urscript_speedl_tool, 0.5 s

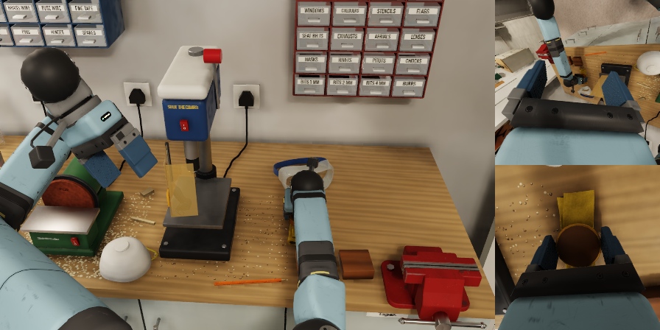R 128 780 934, 4 85 52, 100 0 -8, 71. L -196 412 602, 51 85 -15, -72 52 47, 94. Camera 818, -1 56 83, 100 2 0

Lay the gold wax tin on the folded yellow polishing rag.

speedl(in_tool([-0.002, 0.000, 0.004, 0.00, 0.00, 0.00]), a=5) # right
rq_move(0) # right
speedl(in_tool([0.000, 0.000, 0.000, 0.00, 0.00, 0.00]), a=5) # left
rq_move(0) # left
